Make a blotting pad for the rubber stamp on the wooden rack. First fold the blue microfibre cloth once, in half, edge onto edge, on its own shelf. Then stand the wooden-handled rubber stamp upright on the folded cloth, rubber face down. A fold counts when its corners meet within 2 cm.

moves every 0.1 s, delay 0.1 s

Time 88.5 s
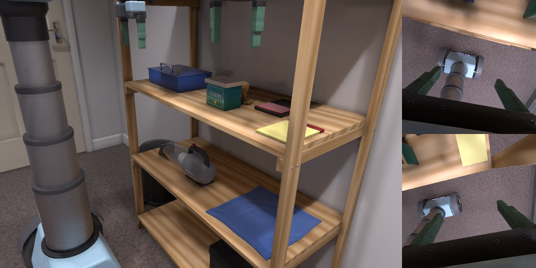C523 R519516408499600500560500420110e473456349 L447525489500600499560500420110e412462556

hold
Le503488500
Le508469498
Le511456494
Re500500500 Le511451490
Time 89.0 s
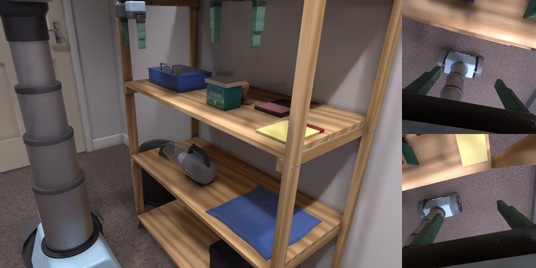C523 R519516408499600500560500420110e473456349 L447525489500600499560500420110e414456555

Le510452485
Le509453480
L499500500e507455477
Le506457473
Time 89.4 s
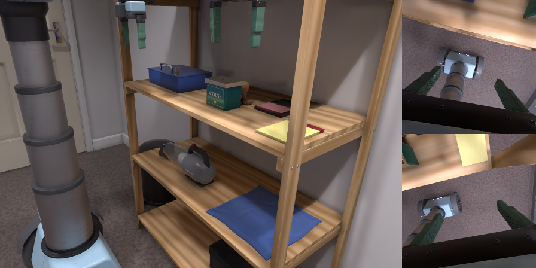C523 R519516408499600500560500420110e473456349 L447525489500600499560500420110e418435549

Le505461469
L500499500500501501500e503464467
Le502468465
Le500472465
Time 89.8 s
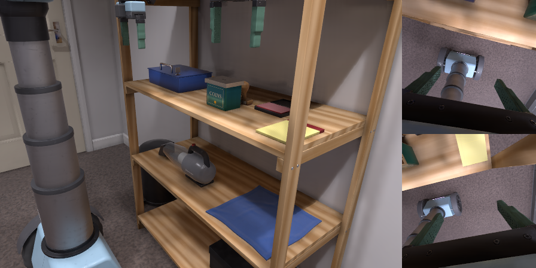C523 R519516408499600500560500420110e473456349 L447525489500600499560500420110e421418536

L499500500e499477465
L499500500e499485476
Le500494490
hold
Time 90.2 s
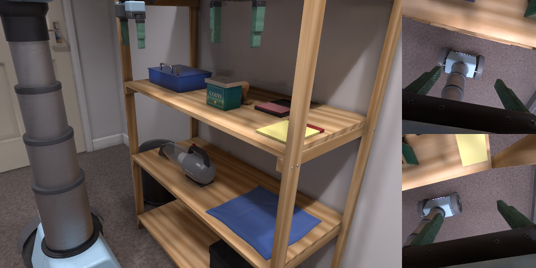C523 R518516407499600500560500420110e473456349 L447525489500600500560500420110e421408523

hold
hold
R497505504502500497495
R493510510505500494484
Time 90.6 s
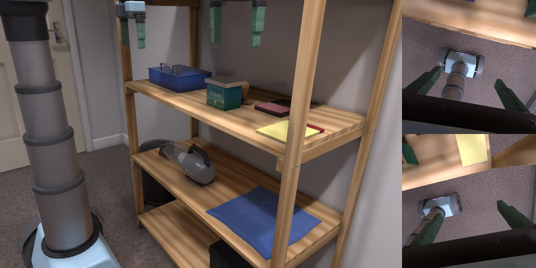C523 R519516408500600500560500420110e473456349 L447525489500600499560500420110e421408522

R487516516508500491500
R484521519509500488489
R483522520510500487500
R484520520510500487495
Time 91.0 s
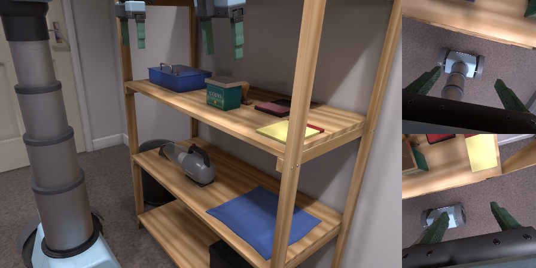C523 R513524415515598512560501420085e465469347 L447525489499600499560500420110e421408522

R487516516508500490500
R491510511506500493500
R496505506
hold
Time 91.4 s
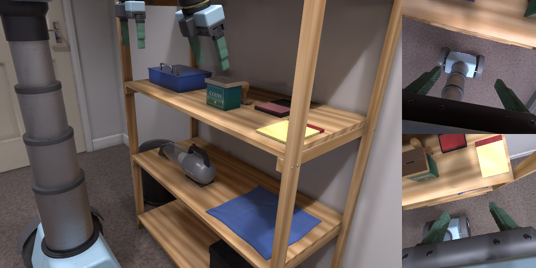C523 R508530421527594522560501420080e454480345 L447525489499600499560500420110e421408522

hold
R500500500
hold
R500502500 L500502500
R500505500e500503499 L500505500e500504499
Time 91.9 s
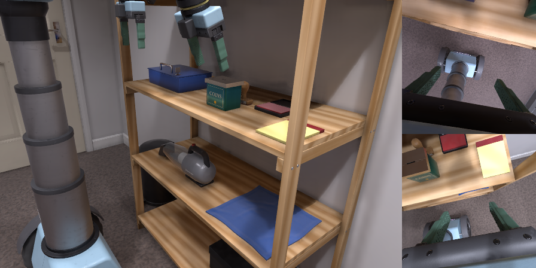C523 R508530421527593523560502420080e453480345 L447525489500600499560500420110e421408522

R500508500e500508499 L500508500e499508500
R500511500e500512499 L500511500e499511501
R500514500e500514499 L500513500e499514501
R500517500e500517499 L500517500e499517500
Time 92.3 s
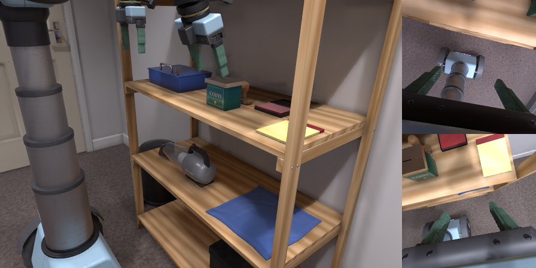C523 R508534421527593523560502420080e453483345 L447529489499600499560500420110e421411522

R500520500e500521500 L500520500e500520500
R500523500e499522500 L500523500e501522499
R500526500e499522500 L500526500e502524498
R500526500e499522500 L500526500e502524498
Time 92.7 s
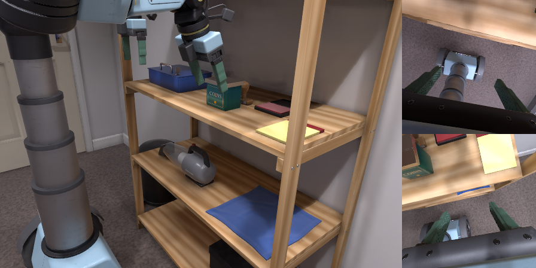C523 R508544421527594523560502420080e453492345 L447539489499600499560500420110e421420522

R500522500e499521500 L500522500e500521500
R500519500e500520500 L500519500e499519501
R500520500e500521500 L500521500e500521500
R500521500e500521500 L500521500e500521500
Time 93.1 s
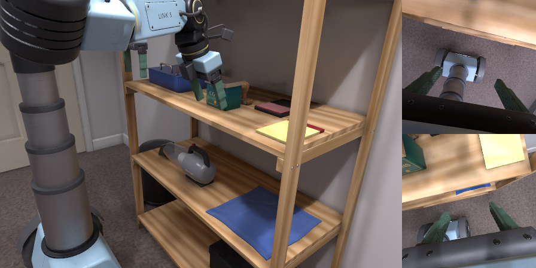C523 R507554421527594523560502420080e453501345 L447549489499600499560500420110e421430521

R500520500e500520500 L500520500e499520501
R500520500e500520500 L500520500e499520500
R500521500e500521500 L500521500e500521500
R500521500e500521500 L500520500e500520500
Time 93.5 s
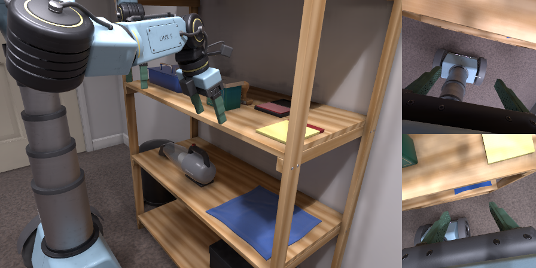C523 R508563421527594523560502420080e453510345 L447558489499600499560500420110e421439522

R500520500e500520500 L500519500e499520500
R500521500e500521500 L500521500e500521500
R500521500e500521500 L500522500e500521500
R500522500e499522500 L500523500e500522500
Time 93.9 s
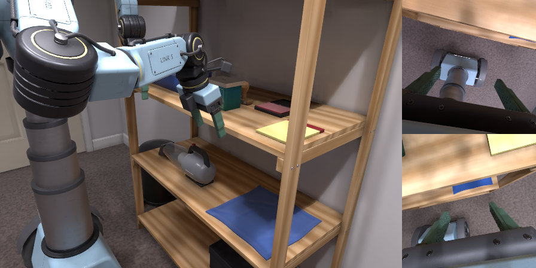C523 R507572421527594523560502420080e453519345 L447567489499600499560500420110e421448522

R500521500e500521500 L501521500e500521500
R500520500e500521500 L500520500e499520500
R500521500e500521500 L500521500e500521500
R500521500e500521500 L500521500e500521500
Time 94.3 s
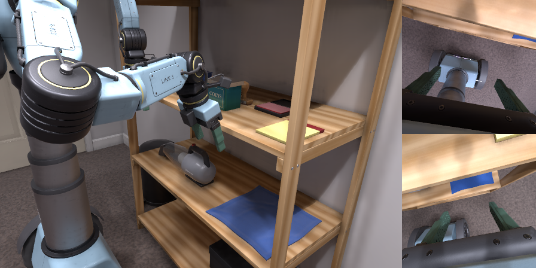C523 R508581421527594523560502420080e453529345 L447576489500600499560500420110e421457521

R500521500e500521500 L500520500e500520500
R500520500e500520500 L500519500e499520500
R500521500e500521500 L500521500e500521500
R500520500e500521500 L500521500e500521500
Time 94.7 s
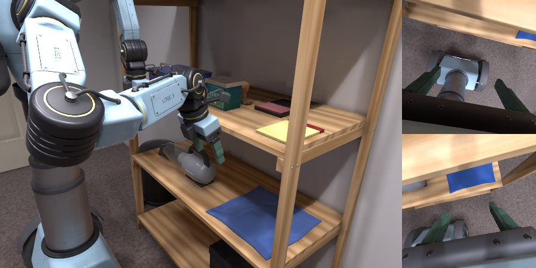C523 R508590421527594523560502420080e453538345 L447585489500600499560500420110e421466521

R500521500e500521500 L500522500e500521500
R500522500e500521500 L500522500e500522500
R500521500e500521500 L500521500e500521501
R500520500e500520500 L500520500e500520500
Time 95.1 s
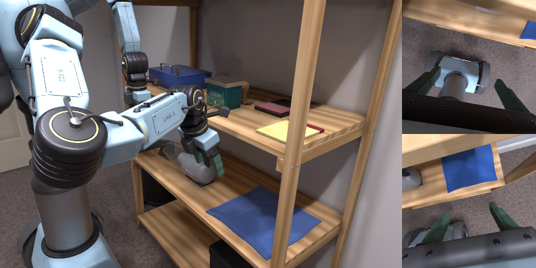C523 R508599421527594523560502420080e453547345 L447594489499600499560500420110e421476521

R500520500e500520500 L500521500e500520500
R500521500e500521500 L500521500e500520500
R500521500e500521500 L500520500e499520500
R500521500e500521500 L500520500e499520500
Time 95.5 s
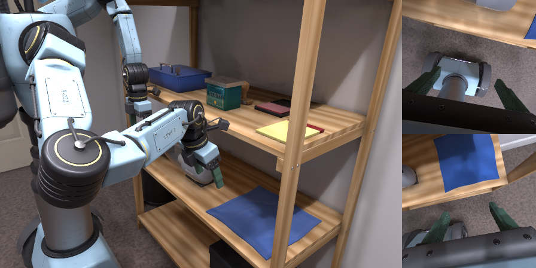C523 R508608421527594523560502420080e453556345 L447603489499600499560500420110e422484521

R500520500e500521500 L500521500e500521500
R500520500e500521500 L500520500e500520501
R500521500e500521500 L500520500e500520500
R500521500e500520500 L500521500e500520500
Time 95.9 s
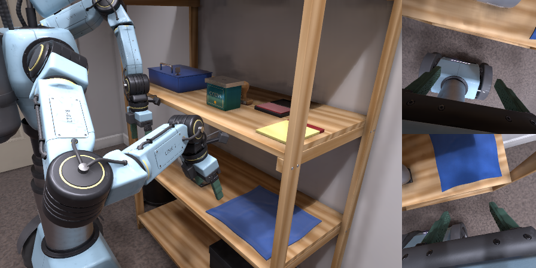C523 R508617421527594523560502420080e453565345 L447612489499600499560500420110e421493522

R500520500e500520500 L500521500e500520500
R500519500e500520500 L500519500e499519501
R500517500e500520500 L500517500e498518501
R500514500e501519499 L500515500e497516502
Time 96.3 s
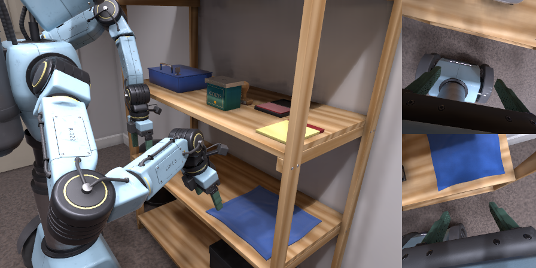C523 R508626421527594523560502420080e453574345 L447621489500600499560500420110e421502522

R500511500e501513499 L500511500e498512502
R500508500e500508500 L500507500e499508501
R500504500 L500504500
hold
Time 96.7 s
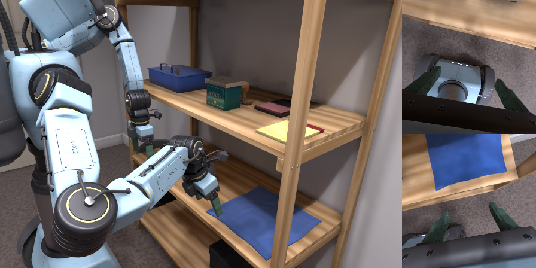C523 R508630421527593523560502420080e454580345 L447625489499600499560500420110e421508522

hold
R500501500
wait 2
R505503507501503498500
R511506516501506496504
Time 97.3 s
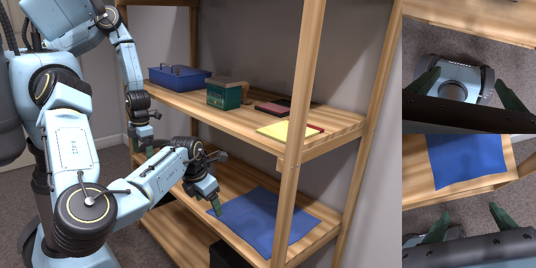C523 R508630421527594523560502420080e454580345 L447625489500600499560500420110e421508522

R519510525502511495500
R525513532503515493503e519532532
R529516538503517492500e514545544
R530516542503518491500
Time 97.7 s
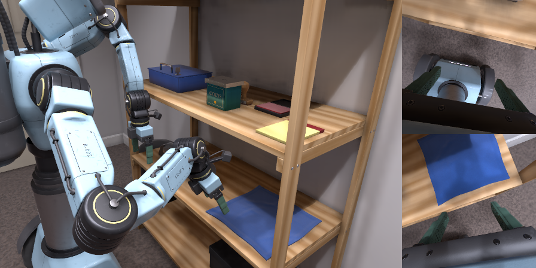C523 R515634431538591520547500412087e460588354 L447625489500600499560500420110e421508522

R529515541503517491500
R525514537503516492503
R518510527503512494500
R512507518502508496500
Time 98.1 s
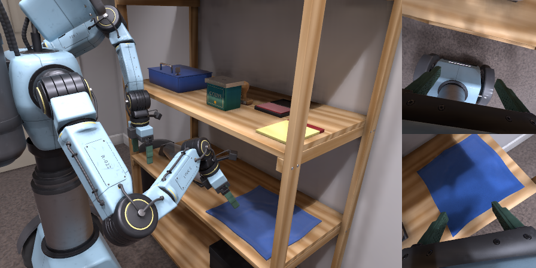C523 R527641448552584512524499403090e464605376 L447625489500600499560500420110e421508522

R506504509
hold
R500500500
hold
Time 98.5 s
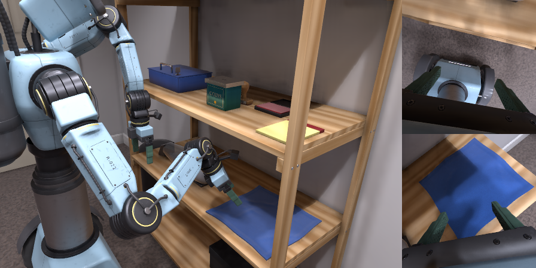C523 R530642453556582509517500401090e464608383 L447625489500600499560500420110e421508522

R501501500
R506506500
R512512502
R518518503
R522522503
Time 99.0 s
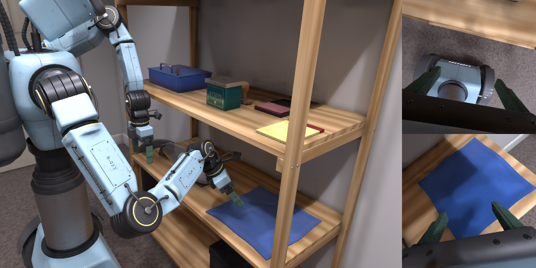C523 R533645454556582510517500401090e465608384 L447625489500600499560500420110e421508522

R524524503
R523524504
R520523503
R517521503
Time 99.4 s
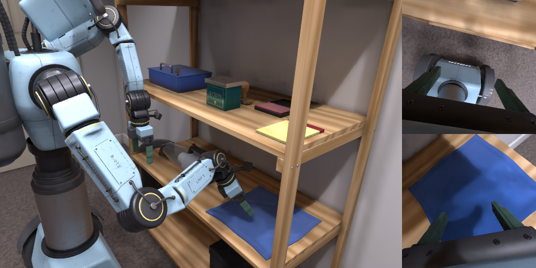C523 R543655455556582509517500401090e467609390 L447625489500600499560500420110e421508522

R511518502
R505514501
R501512500
R500510500
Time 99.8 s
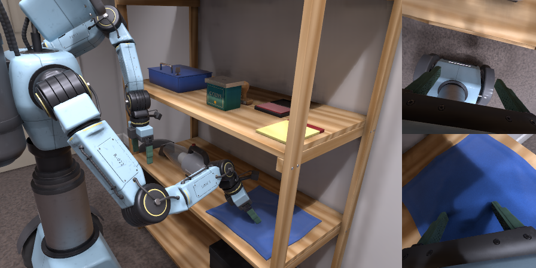C523 R548663456556582510517500401090e468610395 L447625489500600499560500420110e421508522

hold
R499507499
hold
hold
R495506505
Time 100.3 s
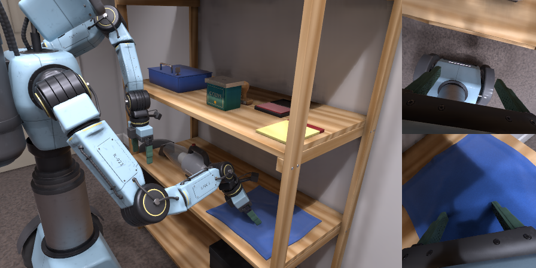C523 R548664456557582510517500401090e468610396 L447625489500600499560500420110e421508522

R491505511
R487504515500500501500
R486503516500501501500
R487503515
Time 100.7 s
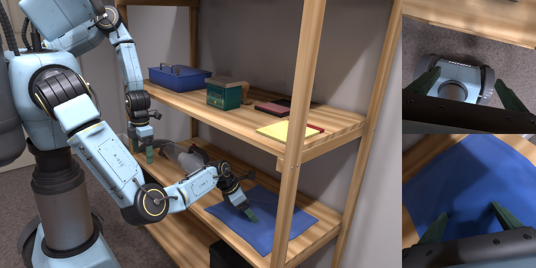C523 R546664459557581510517500401090e467611398 L447625489500600499560500420110e421508522

R489500513
R493492508
R497483501500500500490e504496494
R498474488500497500500
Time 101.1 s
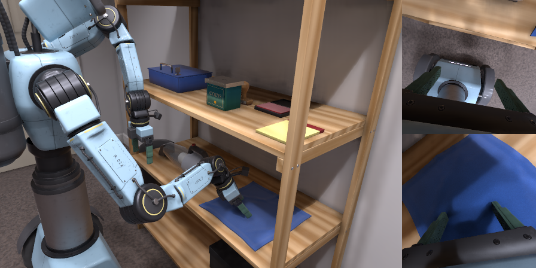C523 R541663465557582509516500401090e465613400 L447625489499600499560500420110e421508522

R496472474500494501479
R494479460500491502500
R493487450499489502481
R492491445499488502500
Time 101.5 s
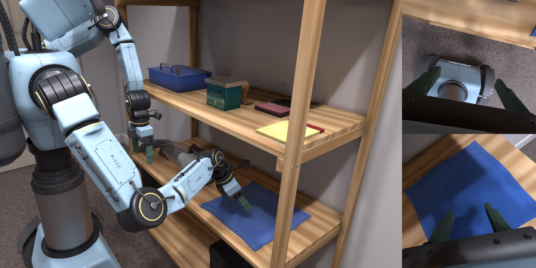C523 R540652455555582514524500403063e467608386 L447625489499600499560500420110e421508522

R492491444499487502483
R492491449500488502500
R493492454500490502493
R494494465499492501500
